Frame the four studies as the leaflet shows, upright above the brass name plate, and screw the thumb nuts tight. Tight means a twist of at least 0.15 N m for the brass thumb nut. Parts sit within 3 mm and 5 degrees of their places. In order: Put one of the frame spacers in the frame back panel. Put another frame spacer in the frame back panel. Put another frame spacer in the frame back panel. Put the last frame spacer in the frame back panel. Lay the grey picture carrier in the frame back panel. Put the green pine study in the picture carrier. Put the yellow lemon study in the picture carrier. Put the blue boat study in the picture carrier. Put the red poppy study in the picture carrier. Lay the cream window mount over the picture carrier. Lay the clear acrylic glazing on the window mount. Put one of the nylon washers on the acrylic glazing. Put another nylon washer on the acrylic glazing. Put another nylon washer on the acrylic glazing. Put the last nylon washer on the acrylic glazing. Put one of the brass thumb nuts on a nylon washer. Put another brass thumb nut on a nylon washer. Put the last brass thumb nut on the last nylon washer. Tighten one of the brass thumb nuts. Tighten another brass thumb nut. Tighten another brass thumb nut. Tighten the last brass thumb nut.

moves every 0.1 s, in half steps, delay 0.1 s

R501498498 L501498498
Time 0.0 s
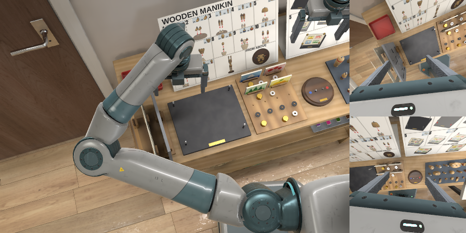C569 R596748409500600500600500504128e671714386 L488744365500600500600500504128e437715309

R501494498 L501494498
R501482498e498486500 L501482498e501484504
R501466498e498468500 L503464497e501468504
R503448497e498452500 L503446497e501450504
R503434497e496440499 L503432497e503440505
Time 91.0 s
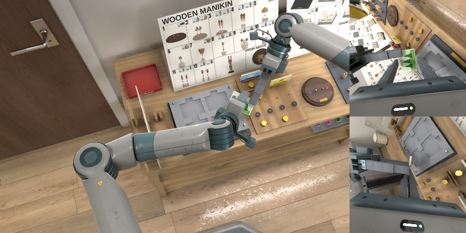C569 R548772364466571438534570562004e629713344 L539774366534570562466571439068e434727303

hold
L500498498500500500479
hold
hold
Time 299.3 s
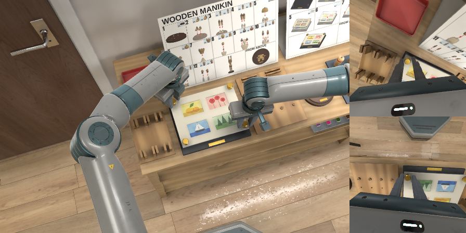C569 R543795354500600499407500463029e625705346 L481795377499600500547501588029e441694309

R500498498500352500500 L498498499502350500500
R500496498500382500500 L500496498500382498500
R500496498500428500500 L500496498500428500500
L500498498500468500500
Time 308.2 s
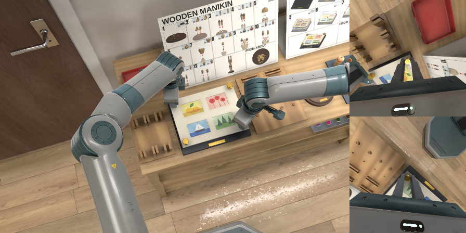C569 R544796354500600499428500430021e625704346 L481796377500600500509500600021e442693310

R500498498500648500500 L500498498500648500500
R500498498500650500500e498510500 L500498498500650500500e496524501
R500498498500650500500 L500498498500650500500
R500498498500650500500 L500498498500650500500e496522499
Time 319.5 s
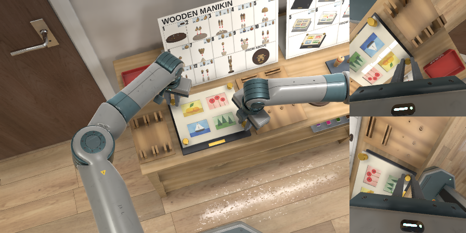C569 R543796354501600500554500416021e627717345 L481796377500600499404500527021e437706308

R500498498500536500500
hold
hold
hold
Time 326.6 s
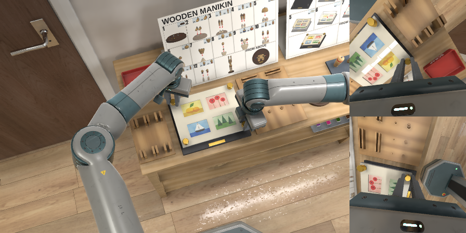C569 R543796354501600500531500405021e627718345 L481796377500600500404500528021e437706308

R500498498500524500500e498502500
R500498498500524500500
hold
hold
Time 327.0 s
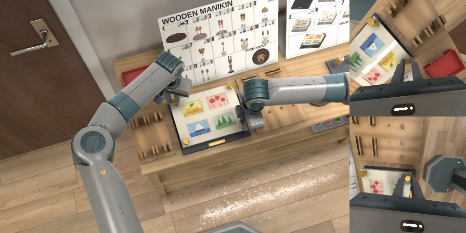C569 R543796354501600500519499402021e627718345 L481796377500600500404500528021e437706308

hold
hold
hold
R500498498500502502514 L501498498500498500514
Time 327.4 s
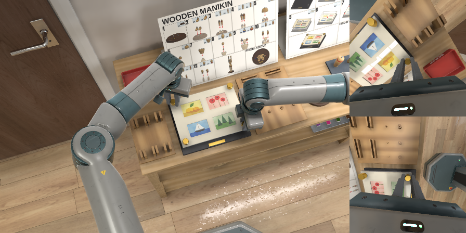C569 R543796354501600500516499401021e627718345 L481796377500600500404500528021e437706308

L501498498500498500513
hold
hold
hold
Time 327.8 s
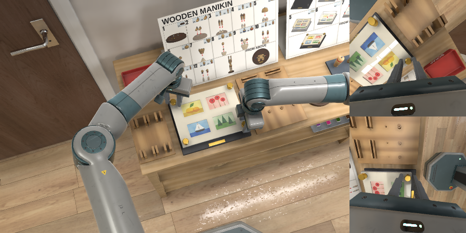C569 R543796354500600500516500401035e627718344 L481796377500600499404500527034e437706308

hold
R500488498 L497488497
R501468498 L497468497
R506444501502492500500e500486502 L494442491502492500500e489466496
R518422506502478500500e515452501 L485420481502480500500e474450488
R533414509500460498500 L471414466500462500500e460442479
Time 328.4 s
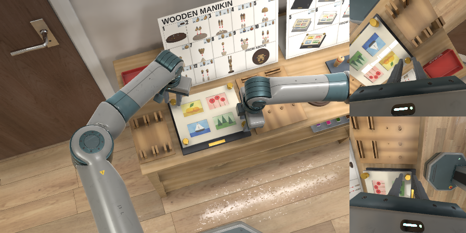C569 R544791355500600500518500402035e628715345 L481791377500600500403500525034e435702307

R547416516500442500500 L458418452500444498500e443446468
R558426517500430498500 L449426442500430498500e435448460
R565432522500422500500 L445434435500422498500
R565436524500420498500 L443436433498420500500
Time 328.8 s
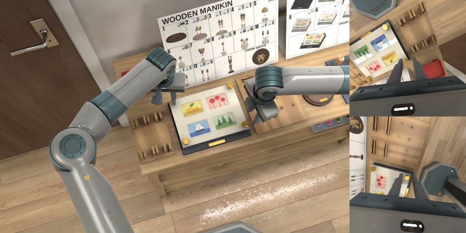C569 R551779357500600501547500412035e636706342 L474778370500600500400500494034e424692300

R565436524500420500500 L443438433498418500500
R563440522500422498500 L445440435498422500500e443458450
R558444519500428498500 L449444440498428499500e447458449
R549454515500440498500 L457454449498440499500
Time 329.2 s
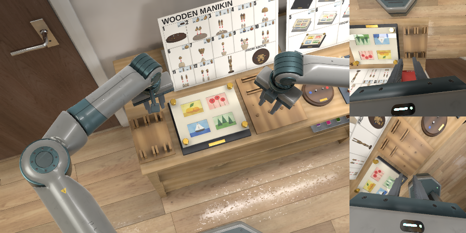C569 R561770361500600501577500436035e643702340 L467770361500600500410500457034e416687293

R538464512500454500500 L466464461498454500500
R527476508500468500500 L477476473498468500500
hold
L494492493500492500500
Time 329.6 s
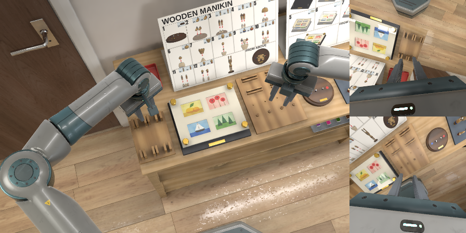C569 R568763364500600500593500462035e649699337 L460763353500600500427500432034e409681286

R502496500
hold
hold
hold
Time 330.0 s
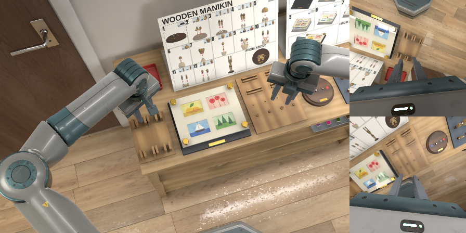C569 R568763364500600500593500464035e649699337 L460763353500600500429500430034e409681286

hold
hold
hold
hold
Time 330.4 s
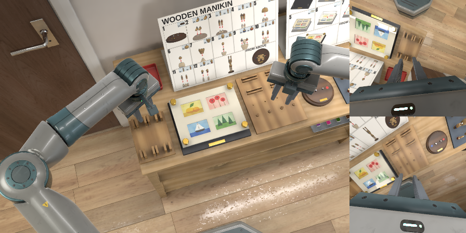C569 R568763364500600500593500464035e649699337 L460763353500600500429500430034e409681286

hold
hold
hold
hold
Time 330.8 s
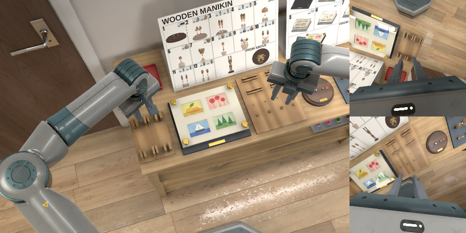C569 R568763364500600500593500464035e649699337 L460763353500600500428500430034e409681286

done
